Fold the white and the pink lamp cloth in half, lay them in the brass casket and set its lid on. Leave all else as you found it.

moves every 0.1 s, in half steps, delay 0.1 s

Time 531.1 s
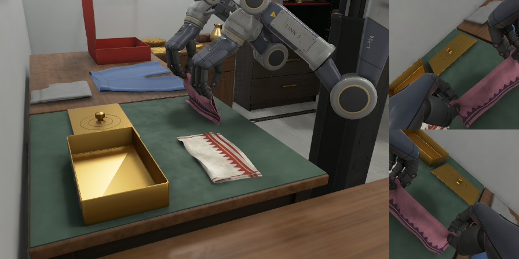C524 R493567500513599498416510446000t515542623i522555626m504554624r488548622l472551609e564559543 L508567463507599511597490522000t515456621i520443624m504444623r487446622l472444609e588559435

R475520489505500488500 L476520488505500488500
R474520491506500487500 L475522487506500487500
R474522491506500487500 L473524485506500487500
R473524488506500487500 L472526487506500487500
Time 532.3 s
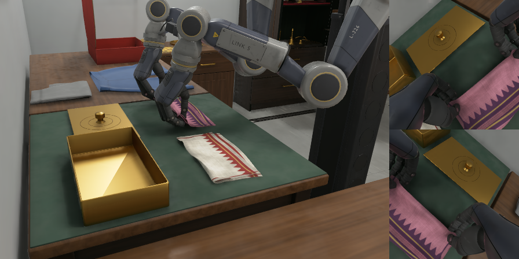C524 R476581493543590510425542449000t515542623i522555626m504553624r488548622l472551609e542557506 L492582455538590523589458518000t515456621i520443624m504444623r487446622l472444609e568552433

R482508493504500493500 L487508494504500493500
L493504496
hold
R503498500
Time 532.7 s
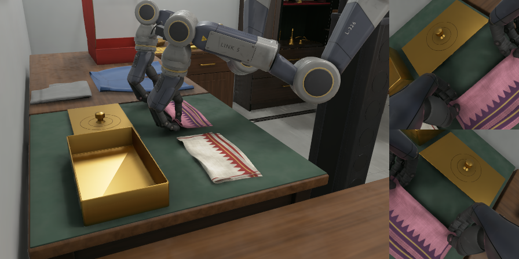C524 R473583492547587512427547450000t515542623i522555626m504553624r488548622l472551609e537554502 L489584454542587525587453517000t515456621i520443624m504444623r487446622l472444609e564550432

hold
hold
hold
R503496497t502514494i498489496m500497499r500501500 L499496504t502491496i500508498m501501500
Rt501507498i499495498m500500499r500505500l500504500 L496492507500500503500t501499499i500503499m500498501r500496500l500497500
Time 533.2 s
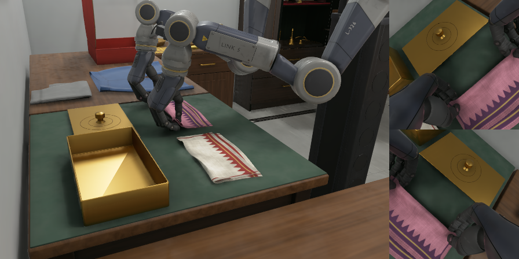C524 R473583492547587512427546450000t515542623i522555626m504553624r488548622l472551609e537554502 L489584454542587525587454517000t515456621i520443624m504444623r487446622l472444609e564550432

R500494497499500502500t500490501i500508500m500511501r500513500l499512501 L495492503499500504500t500514503i501492501m500489502r500492499l500491500
R497494497497500503500t500482501i500515500m500516501r500516500l500516500 L497492497499500504500t500519503i500488501m500487502r500488500l499487500
R493496496496500507500t500480501i500515500r500511500 L494494495496500507500t500518502i500488501r500488500l499489500
R491496495495500512500t500489501i500508500r500509500l501508500 L491496492495500512500t500509500i500494500m500496500l501493500
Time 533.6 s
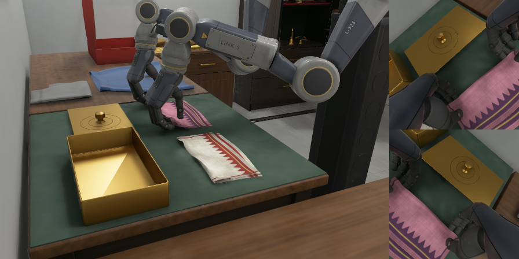C524 R472582491546588511426544450020t515530624i521565626m504566625r488563622l472565609e537554502 L487582454539589524588457518022t515470624i521434625m504433625r487436621l472433609e564549432

R485496496494500516500t500497500r500506500l501506500 L488496493494500516500t500503500l501497500
R483494496492500519500 L485494493492500519500
R484490494490500521500t500501500i500499500 L484490494490500521500
R485486493492502522500t500498500i500502500m500502500r500503500l500503500 L484486494490500521500t500502500i500498500m500497500r500498500l500497500
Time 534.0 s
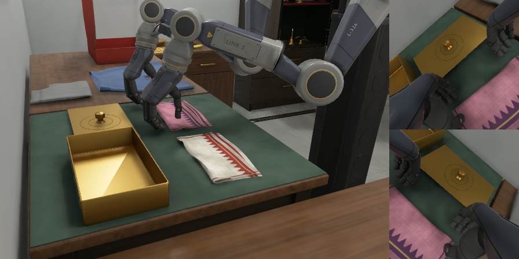C524 R468581489534594506421532447031t515524624i521570626m504570626r488570622l473572609e539555504 L483581452527594519593469520031t515476624i521430625m504431625r487430621l472428609e566551432

R489480488492502522500 L489482491492498522500
R496474483490500521500t500497500i500504500m500503500r500503500l500503500 L497476487492500522500t500504500i500496500m500496500r500496500l500496500
R504468477492500519500t500497500i500503500m500503500r500503500l500503500 L505470478492500519500m500497500l500497500
R509468476494500516500 L510466472493500515500
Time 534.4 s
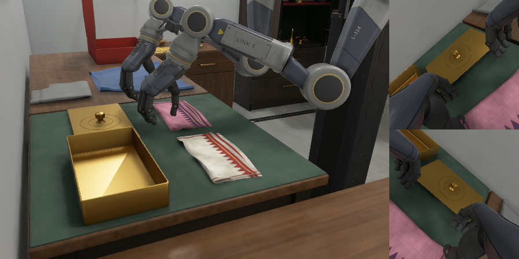C524 R465576486518598499417515447036t515521624i521573626m504572626r488573622l473575609e543557507 L481577450511599513597486521037t515479624i521427625m504427625r487427622l472424609e570553432

R509480484497500510500 L508478481495500509500r500499500
R504492495497500503500 Lt500501500
hold
R502500501
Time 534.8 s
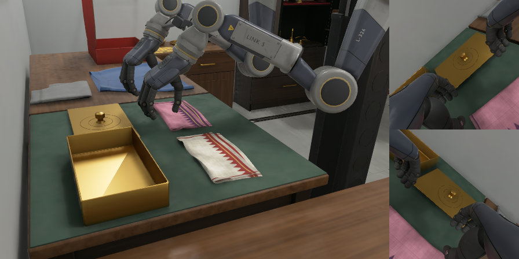C524 R466573483512599497416509446039t515520624i521574626m504574626r487575622l473577609e546558509 L481573446506599510597492522040t515480624i521426625m504426625r487425622l472423609e573554431

hold
hold
R512496486t500499500i500501500m500501500l500501500 L509494486502500501500t500501500i500499500r500499500l500499500
R520494470499500502500t500498500i500502500m500502500r500501500l500502500 L516492474t500502500i500498500m500499500r500498500l500498500
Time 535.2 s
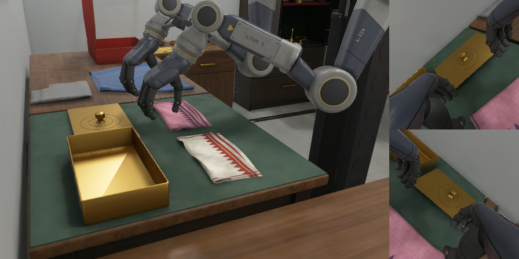C524 R466573483513599497416509446039t515520624i521574626m504574626r487575622l473577609e546558509 L481573446506599510597492522040t515481624i521426625m504426625r487425622l472423609e573554431

R526494459497498503500 L521492466502500504500
R531494453497498503500t500498500i500502500m500502500r500502500l500502500 L525492461t500502500i500498500m500498500r500498500l500498500
R532492449r500502500e517500501 L527492455502502504500
R531492448496500502500t500497500i500502500m500502500r500503500l500502500e515498497 L529494454502502504500t500502500i500498500m500498500r500498500l500498500
